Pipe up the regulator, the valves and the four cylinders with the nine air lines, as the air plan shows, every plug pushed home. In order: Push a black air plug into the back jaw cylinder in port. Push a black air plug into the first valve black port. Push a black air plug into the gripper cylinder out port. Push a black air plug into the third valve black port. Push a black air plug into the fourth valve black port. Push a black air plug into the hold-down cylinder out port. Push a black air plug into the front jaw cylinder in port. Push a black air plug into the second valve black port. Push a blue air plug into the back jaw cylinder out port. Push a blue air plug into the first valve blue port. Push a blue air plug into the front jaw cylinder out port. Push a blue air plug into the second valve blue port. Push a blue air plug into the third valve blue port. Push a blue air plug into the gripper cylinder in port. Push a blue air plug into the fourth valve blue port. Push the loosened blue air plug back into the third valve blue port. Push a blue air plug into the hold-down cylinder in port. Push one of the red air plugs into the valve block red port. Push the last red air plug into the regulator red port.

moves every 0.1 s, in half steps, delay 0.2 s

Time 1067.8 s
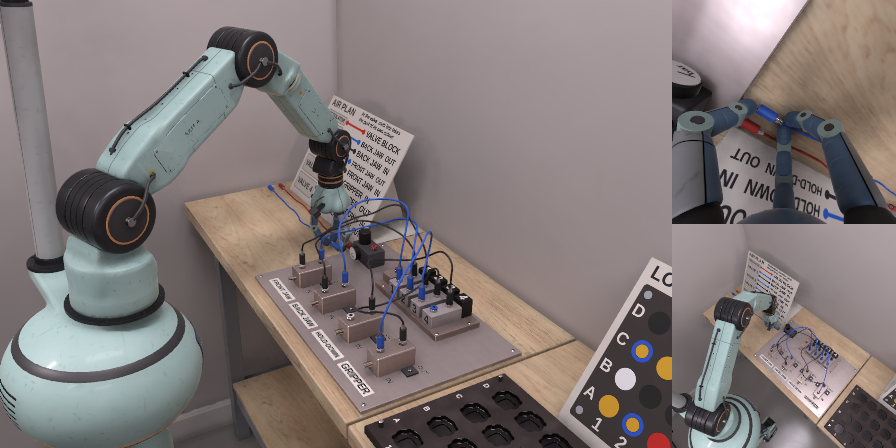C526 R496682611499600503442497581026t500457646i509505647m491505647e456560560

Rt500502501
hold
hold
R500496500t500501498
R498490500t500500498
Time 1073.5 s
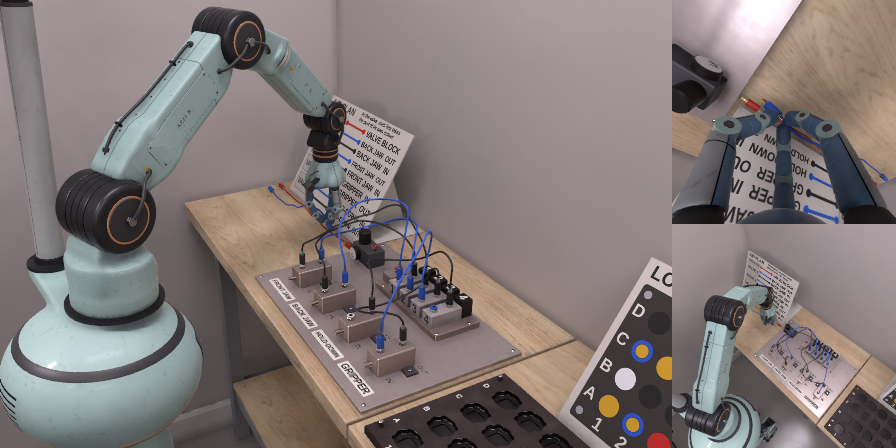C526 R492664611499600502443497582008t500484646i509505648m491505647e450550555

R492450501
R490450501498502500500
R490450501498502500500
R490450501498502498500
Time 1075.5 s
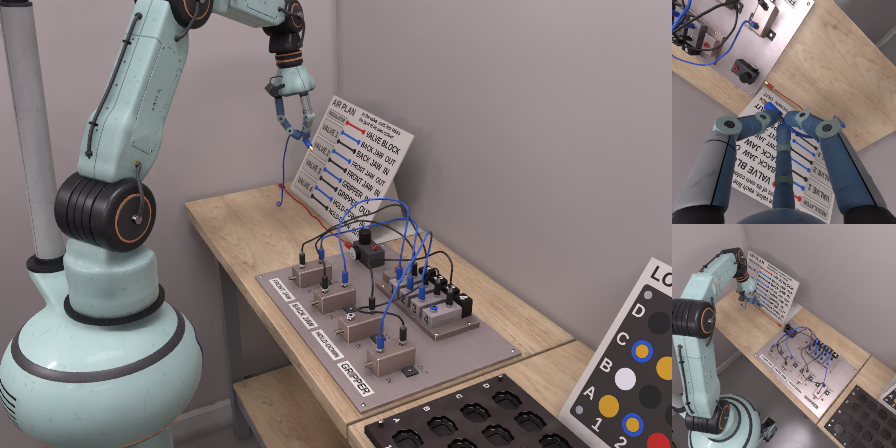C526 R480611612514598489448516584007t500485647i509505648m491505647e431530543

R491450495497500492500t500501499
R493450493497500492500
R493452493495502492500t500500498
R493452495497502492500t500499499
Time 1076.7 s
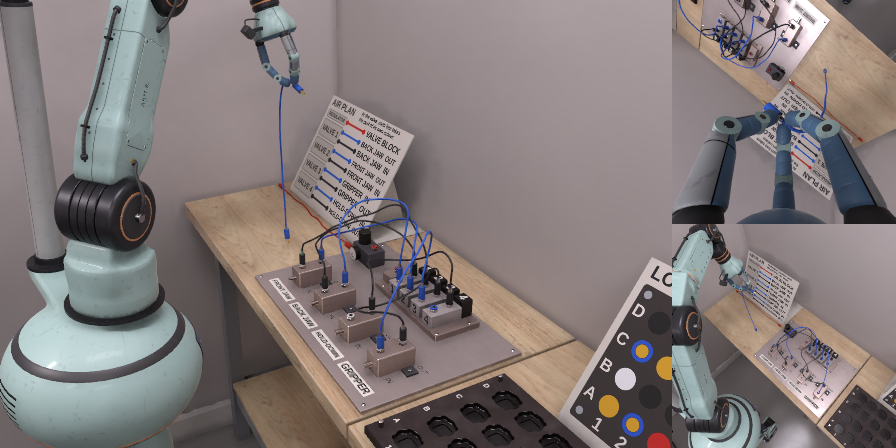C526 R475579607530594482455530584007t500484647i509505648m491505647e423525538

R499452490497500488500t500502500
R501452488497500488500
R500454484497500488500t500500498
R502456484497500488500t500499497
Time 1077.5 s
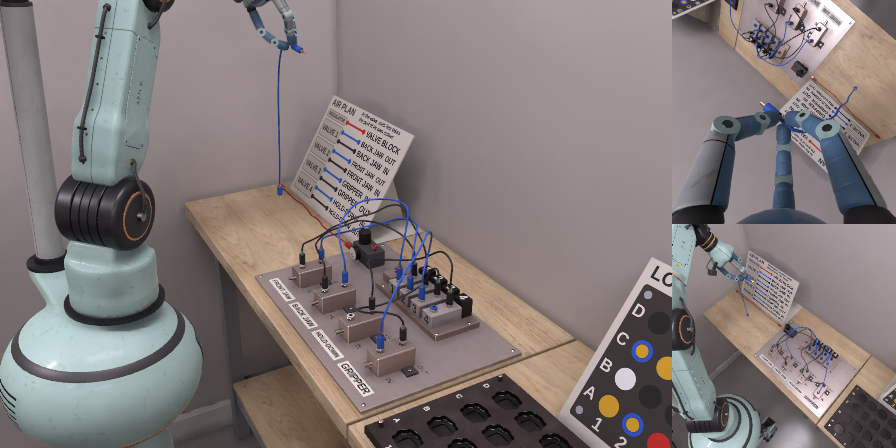C526 R476559601545587479460541582008t500484644i509505648m491505647e420523534

R504486496t500501502
R502496498
Rt500501501
Rt500501500
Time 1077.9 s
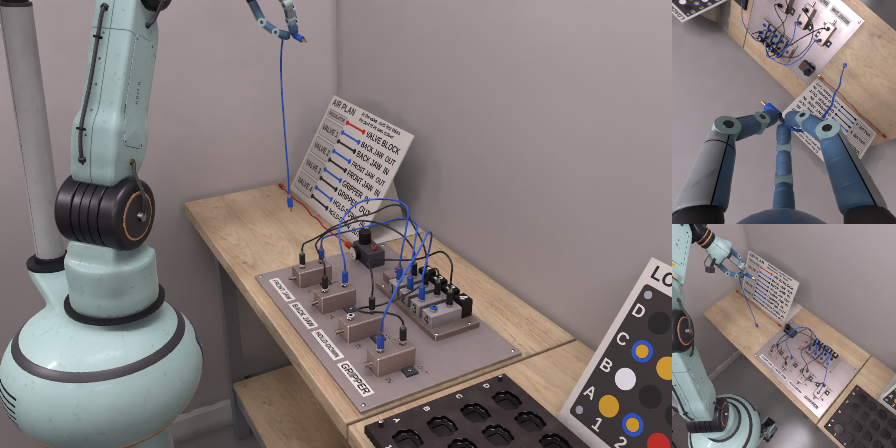C526 R477555599547586479461542582008t500484647i509505648m491505647e419522533

Rt500502500
hold
hold
Rt500501499
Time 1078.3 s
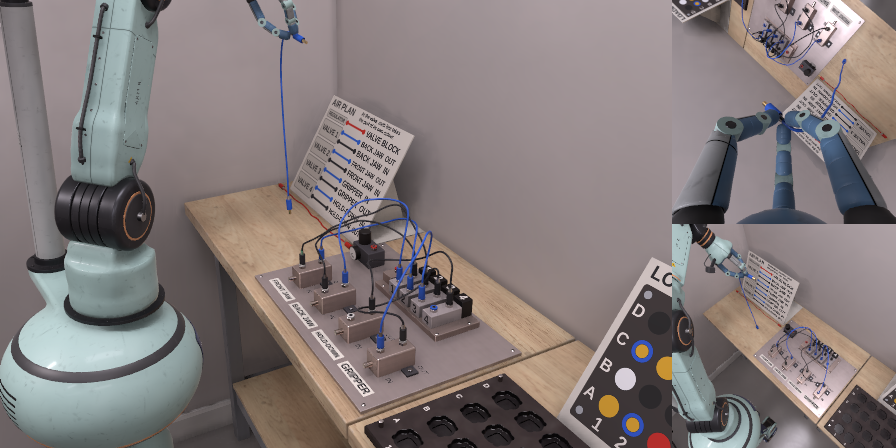C526 R477555599547586479461542582007t500485647i509505648m491505647e419522533

Rt500500499
Rt500499499
Rt500498500
Rt500498500
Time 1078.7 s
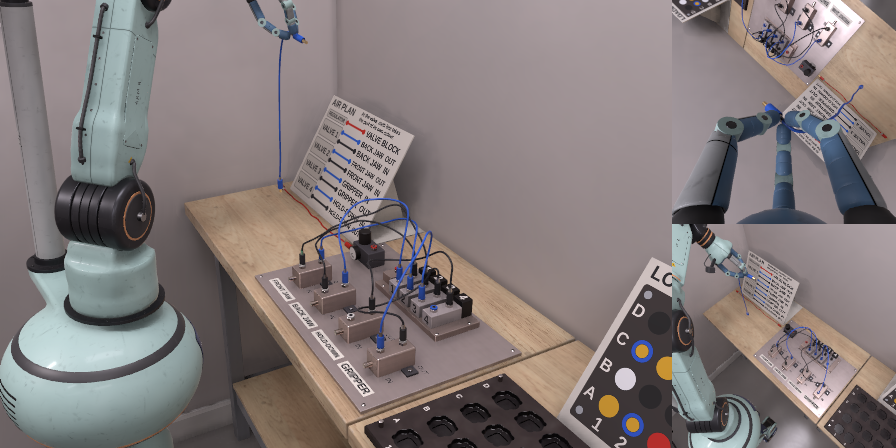C526 R477555599547586479461542582007t500486646i509505648m491505647e419522533

Rt500498501
Rt500500501
hold
hold
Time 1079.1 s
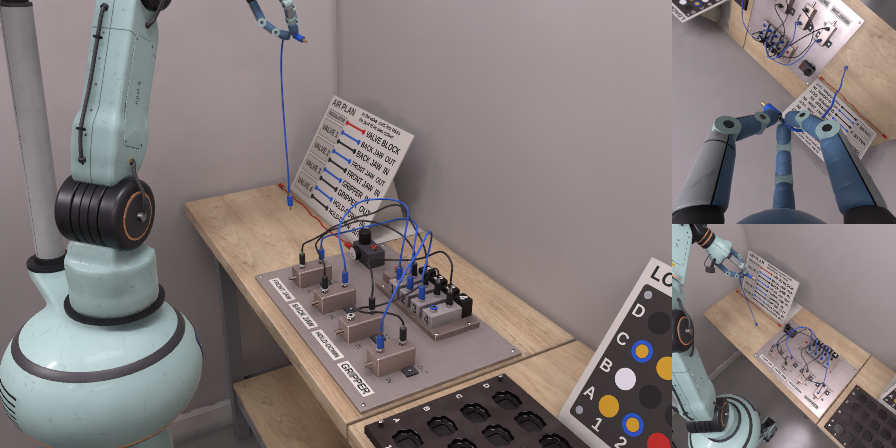C526 R477555599547586479461542582008t500484647i509505648m491505647e419522533

Rt500502500
Rt500502499
Rt500502499
Rt500502498
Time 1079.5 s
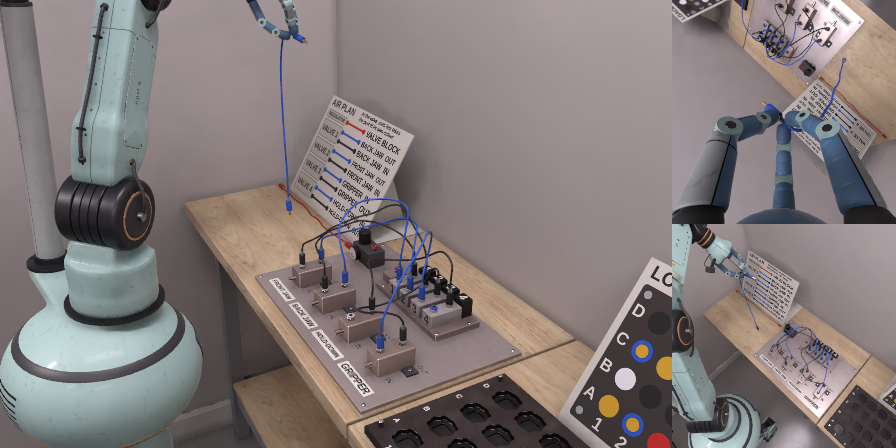C526 R477555599547586479461542582007t500485647i509505648m491505647e419522533

Rt500500499
Rt500499500
Rt500498501
hold
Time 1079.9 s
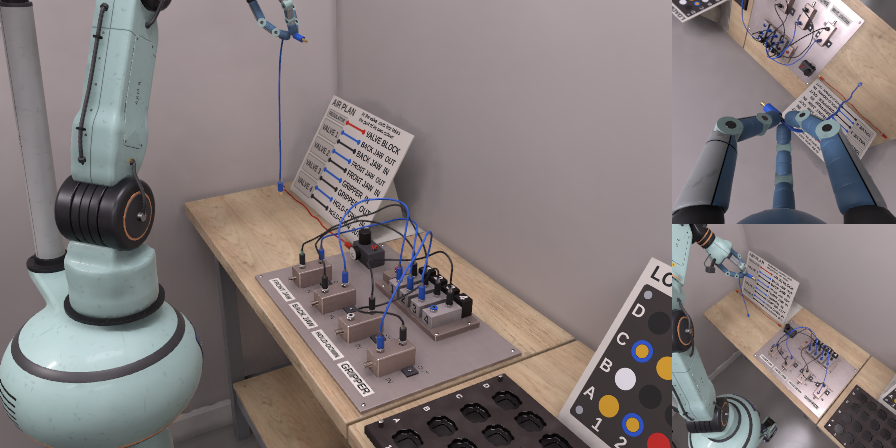C526 R477555599547586479461542582006t500486645i509505648m491505647e419522533

hold
Rt500499501
hold
hold
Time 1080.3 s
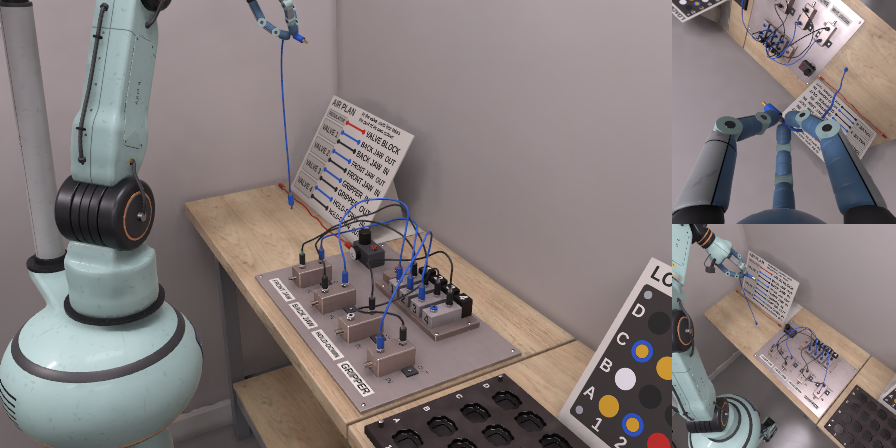C526 R477555599547586479461542582007t500485646i509505648m491505647e419522533

hold
Rt500501500
Rt500501499
hold
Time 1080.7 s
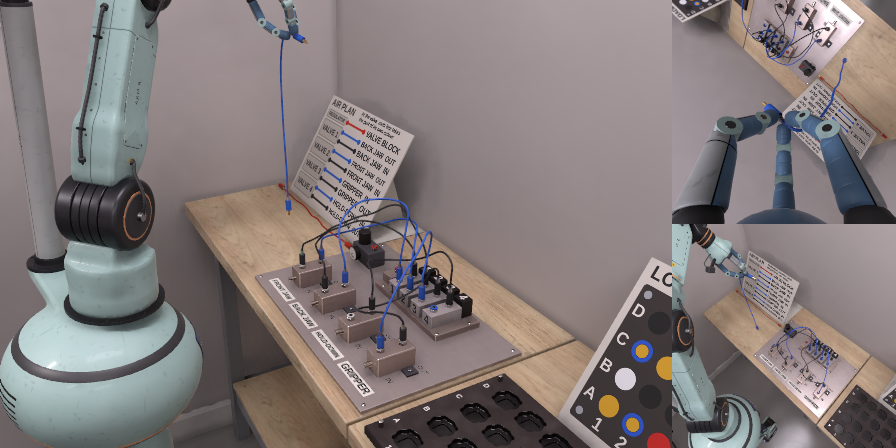C526 R477555599547586479461542582007t500484647i509505648m491505647e419522533

Rt500501499
hold
hold
hold
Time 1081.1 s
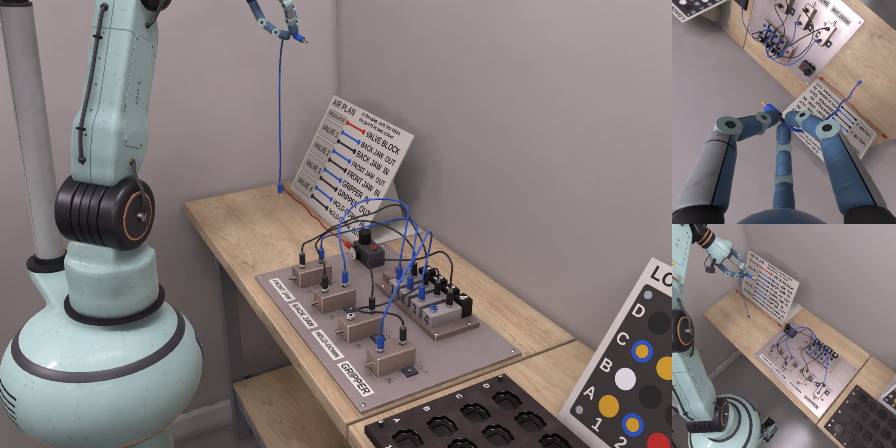C526 R477555599547586479461542582007t500485646i509505648m491505647e419522533

Rt500500501
hold
hold
Rt500499500
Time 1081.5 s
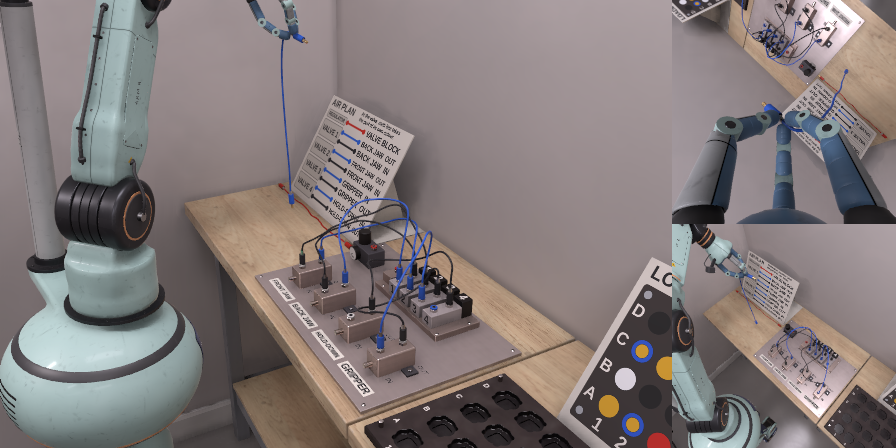C526 R477555599547586479461542582007t500485647i509505648m491505647e419522533

hold
hold
hold
hold
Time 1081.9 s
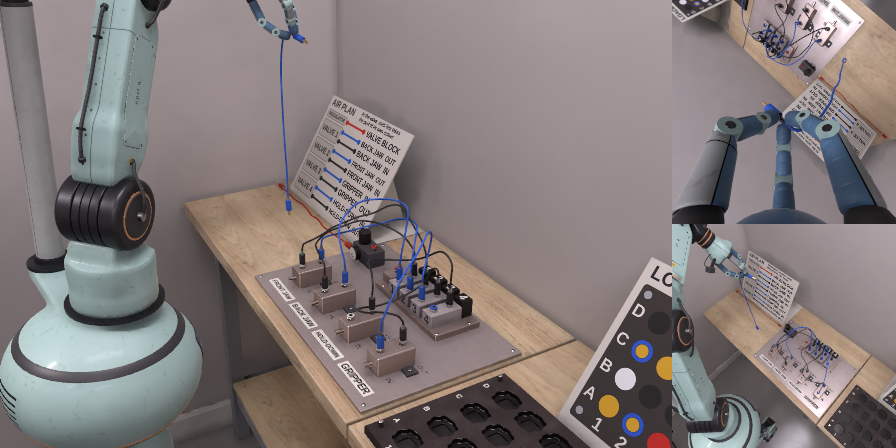C526 R477555599547586479461542582007t500484647i509505648m491505647e419522533

Rt500500499
hold
Rt500501499
Rt500500501
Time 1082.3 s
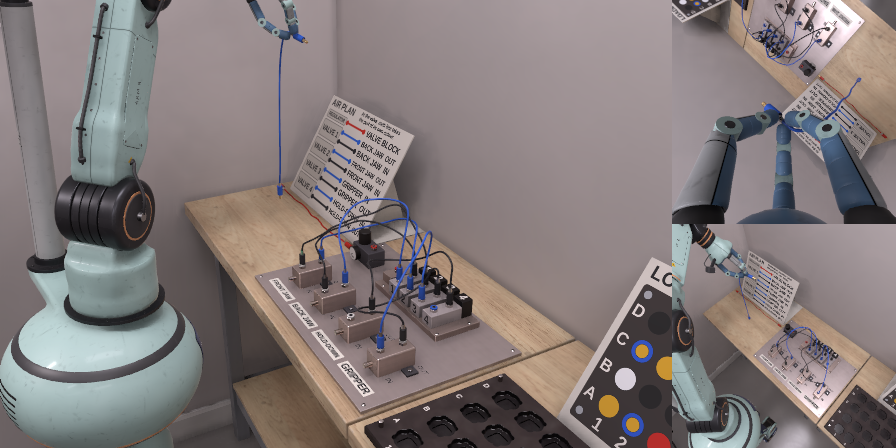C526 R477555599547586479461542582007t500484646i509505648m491505647e419522533

hold
hold
R500498500
R500494500500500498500t500501500
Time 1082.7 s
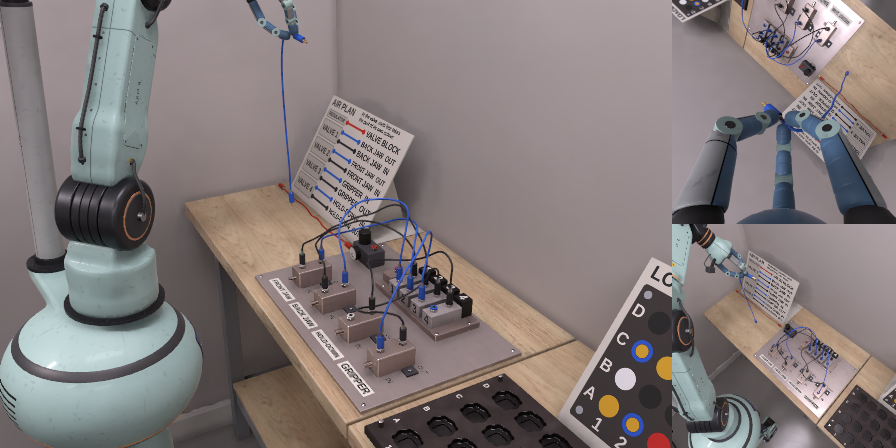C526 R477555599547586479461542582007t500485647i509505648m491505647e419522533

R500490498
R501484494500500498500t500501499
R503480492500500496500
R503476490500500496500t500500499
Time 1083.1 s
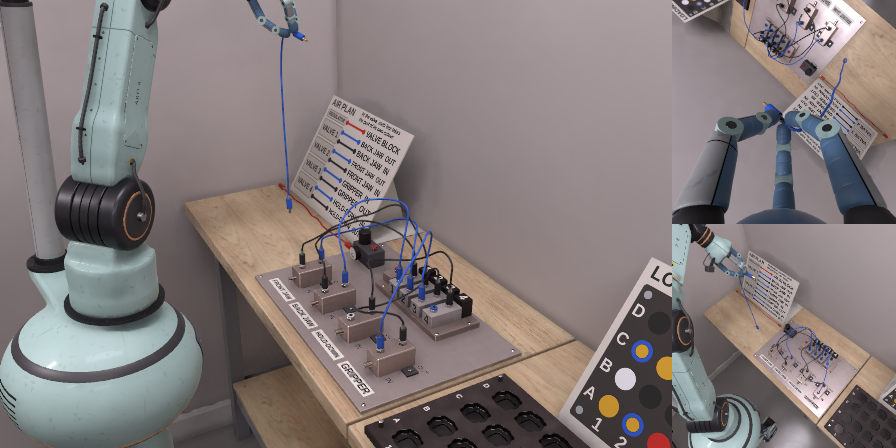C526 R477553599548585479462542582007t500485647i509505648m491505647e419522533

R503472490497500494500
R503468488497500494500t500499500
R504464483499500494500t500499501
R505460477499500492500
